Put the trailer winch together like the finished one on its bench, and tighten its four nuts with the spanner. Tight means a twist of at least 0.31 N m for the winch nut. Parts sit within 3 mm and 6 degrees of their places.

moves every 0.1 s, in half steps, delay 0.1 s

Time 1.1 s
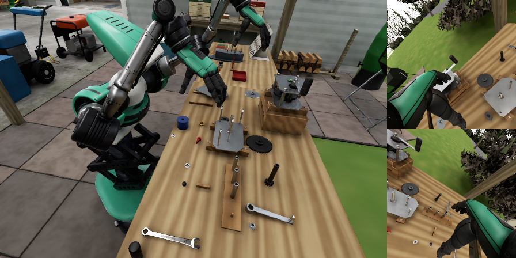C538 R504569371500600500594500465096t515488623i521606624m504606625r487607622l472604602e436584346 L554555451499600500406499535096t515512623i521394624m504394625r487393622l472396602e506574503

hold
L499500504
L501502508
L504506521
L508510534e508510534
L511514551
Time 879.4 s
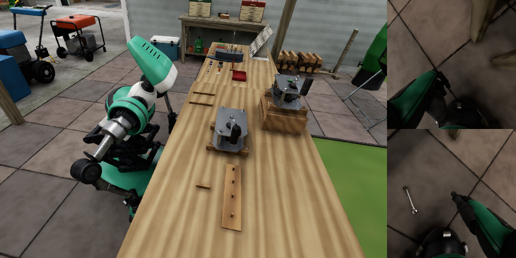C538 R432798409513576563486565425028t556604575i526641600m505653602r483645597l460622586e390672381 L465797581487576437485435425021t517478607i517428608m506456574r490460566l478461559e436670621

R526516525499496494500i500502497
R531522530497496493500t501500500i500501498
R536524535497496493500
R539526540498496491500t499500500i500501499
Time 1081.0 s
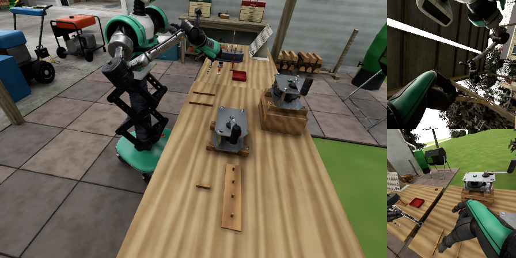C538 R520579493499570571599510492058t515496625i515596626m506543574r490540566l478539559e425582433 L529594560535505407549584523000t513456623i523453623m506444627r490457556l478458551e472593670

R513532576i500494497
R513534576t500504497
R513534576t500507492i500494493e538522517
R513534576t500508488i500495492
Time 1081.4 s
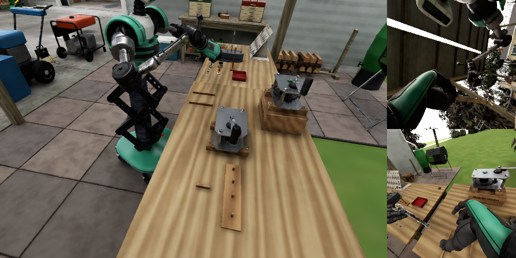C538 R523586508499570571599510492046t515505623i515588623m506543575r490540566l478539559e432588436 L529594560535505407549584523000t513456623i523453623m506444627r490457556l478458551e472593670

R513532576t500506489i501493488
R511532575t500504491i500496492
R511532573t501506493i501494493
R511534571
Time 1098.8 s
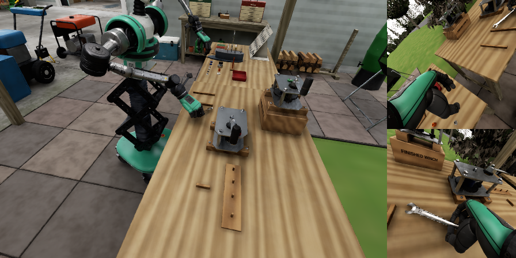C538 R508647457520596519576497435001t517534607i519555608m506545563r490543556l478542551e406570431 L519611604500600500418500558036t515478624i524428625m507427625r490460566l479461560e445508653

R503506505482500521500
R501506504482500519500
R502506502485500516500
R502506502487500514500
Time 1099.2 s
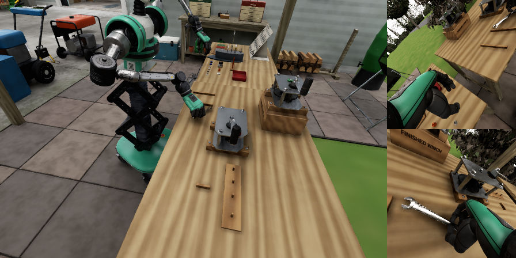C538 R508649457505600505576500435001t518534607i519555608m506545563r490543556l478542551e412582432 L519611604500600500418500558036t515478624i524428625m507427625r490460566l479461560e445508653

R502504502490500510500
hold
R500500500498500502500t501508495i501496498
hold
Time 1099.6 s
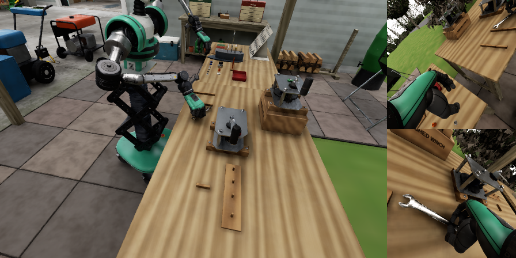C538 R508650457500600501576500435001t518534607i519555608m506545563r490543556l478542551e414586433 L519611604500600500418500558036t515478624i524428625m507427625r490460566l479461560e445508653

hold
hold
R500502500
R500506500
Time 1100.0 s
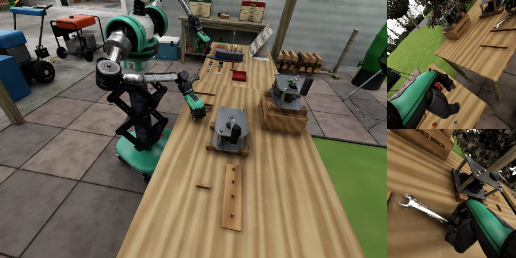C538 R508650457500600501576500435001t518534607i519555608m506545563r490543556l478542551e414586433 L519611604500600500418500558036t515478624i524428625m507427625r490460566l479461560e445508653

R500508502
R500508500
R500508500
R500508500
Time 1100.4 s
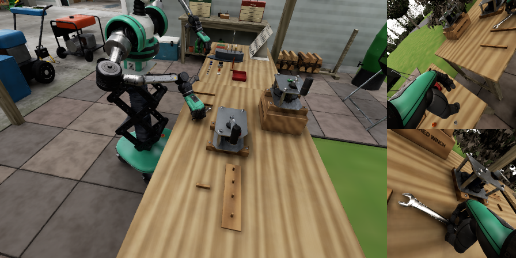C538 R508651457500600501576500435001t518534607i519555608m506545563r490543556l478542551e415586433 L519611604500600500418500558036t515478624i524428625m507427625r490460566l479461560e445508653

R500510500
R500498500
hold
hold
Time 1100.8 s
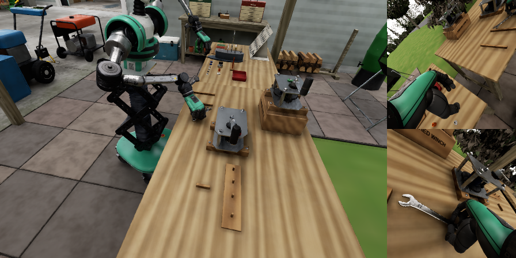C538 R508652457500600501576500435001t518535606i519557609m506545563r490543556l478542551e415587433 L519611604500600500418500558036t515478624i524428625m507427625r490460566l479461560e445508653

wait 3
Rt500504498i500496498
Rt500501500i500499500
Rt500499500i500501500
Rt500498500i500502500
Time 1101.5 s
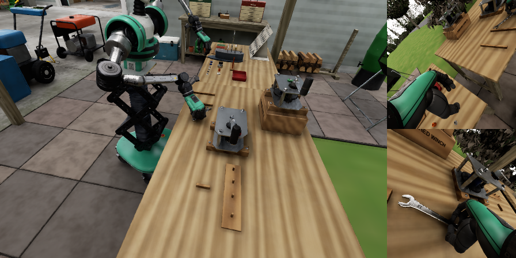C538 R508652457500600501576500435001t517534606i519557609m506545563r490543556l478542551e415587433 L519611604500600500418500558036t515478624i524428625m507427625r490460566l479461560e445508653

Rt500498500i500503500
Rt500496500i499506499m500499502r500499502l500499501
Rt500493500i499508499m500499506r500497503l501498503
Rt500496500i499506499r501497504l501498506
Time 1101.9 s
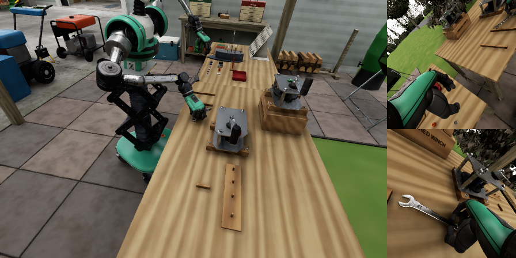C538 R508651457500600501576500435007t517531606i518562609m506544564r490542557l478542552e415587433 L519611604500600500418500558036t515478624i524428625m507427625r490460566l479461560e445508653

Rm500500506r500499506l500499504
Rm500500506l500500502
R498498500r500500502l500500502
R498492500m500500503r500500502
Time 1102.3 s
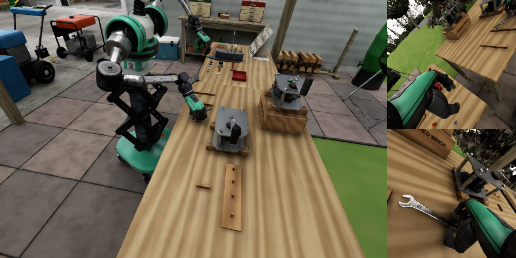C538 R508651457500600501576500435012t517528606i518566608m506544572r490540563l478540556e415587433 L519611604500600500418500558036t515478624i524428625m507427625r490460566l479461560e445508653

R500488500r500500502
R500482500r500500502l501500501
R500482500
R500488500r500500501
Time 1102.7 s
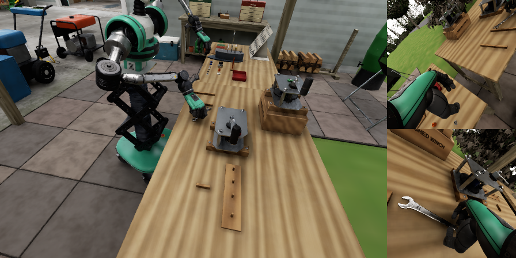C538 R508648457500600500576500435012t517528606i518566608m506544574r490540565l479540559e414585433 L519611604500600500418500558036t515478624i524428625m507427625r490460566l479461560e445508653

Rl500499501
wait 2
L500498500
R500500500 L500494500
Re502498502 L500490500e500490498
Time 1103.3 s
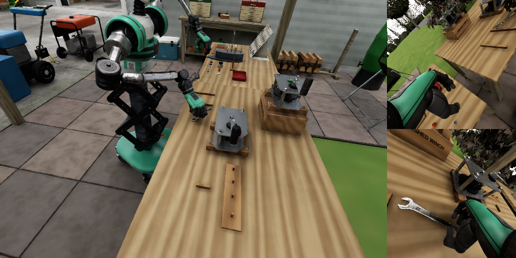C538 R508648457500600501576500435012t517528606i518566608m506544574r490540566l479539560e414585433 L519611604500600500418500558036t515478624i524428625m507427625r490460566l479461560e445508653

R500502500e501494504 L498484500e500482498
Re501490506 L498478500e502474498
Re501490506 L500476502e502472498
Re501488508 L500470502e502468498
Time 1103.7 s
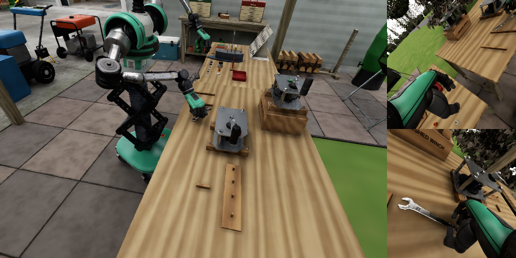C538 R508648457500600501576500435012t517528606i518566608m506544574r490540566l479539560e414584433 L519607604500600500418500558036t515478624i524428625m507427625r490460566l479461560e445505653

Re501486508 L500468500e500466498
Re501484508 L500462500e500462500
Re500482510 L500460500e502458498
Re500480512 L500456500e502454498
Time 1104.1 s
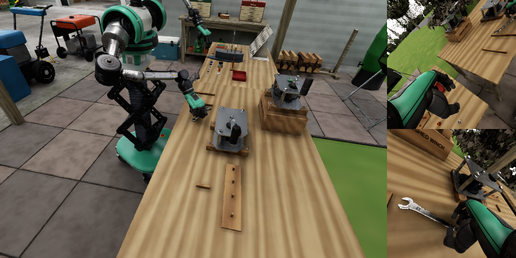C538 R508648457500600501576500435012t517528606i518566608m506544574r490540566l479539560e414580435 L519599604500600500418500558036t515478624i524428625m507427625r490460566l479461560e445496653

Re502480513 L500456500e502454498
Re502478513 L500456500e500456500
Re502478513 L500456500e500456500
Re502478513 L500456500e500456500
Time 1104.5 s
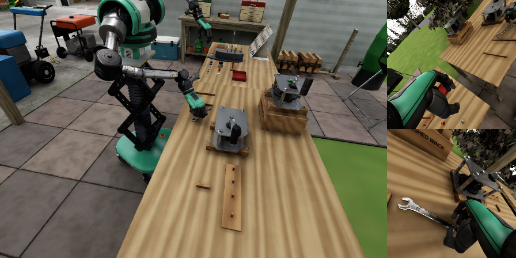C538 R508648457500600501576501435012t517528606i518566608m506544574r490540566l479539560e414577437 L519590604500600500418500558036t515478624i524428625m507427625r490460566l479461560e445489653

Re502478513 L500454500e500456500
Re504478513 L500456500e500456500
Re504478513 L500458500e502456498
Re504478513 L500462500e504456499
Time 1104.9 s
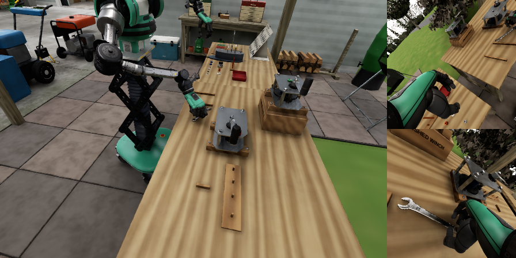C538 R508648457500600501576501435012t517528606i518566608m506544574r490540566l479539560e415572440 L519581604500600500418500558036t515478624i524428625m507427625r490460566l479461560e445480653

R500498500e503478515 L500466500e507456497
Re504480513 L500470500e507462497
Re504484511 L500472500e504468499
Re502488509 L500478500e502476500
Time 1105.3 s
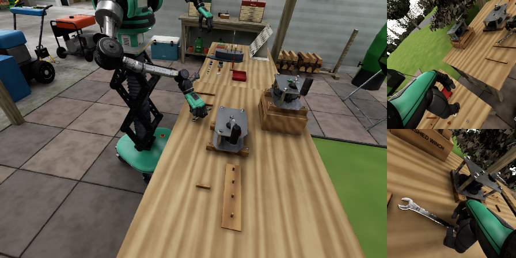C538 R508648457500600501576501435012t517528606i518566608m506544574r490540566l479539560e416567443 L519574604500600500418500558036t515478624i524428625m507427625r490460566l479461560e446470653

L500482500
Re501494504 L500488500e500488500
R500498500 L500492500
hold
